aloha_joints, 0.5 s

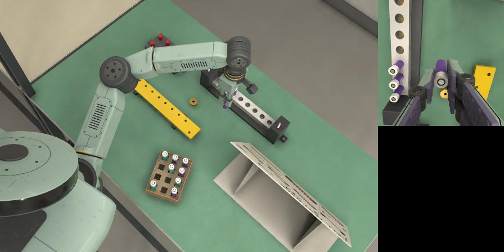R joints -19 107 76 78 75 107 33, 743 -206 160, -2 0 -100, -99 11 2, 16. Torso joints 611. Base. Camera 71 -419 1367, 38 20 -90, 52 -85 3
[-0.340, 1.867, 1.323, 1.357, 1.304, 1.875, 0.582, 0.14, 0.611, 0.000, 0.000, 0.000]

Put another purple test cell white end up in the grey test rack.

[-0.138, 1.815, 1.438, 0.957, 1.438, 1.816, 0.922, 0.09, 0.611, 0.000, 0.000, 0.000]
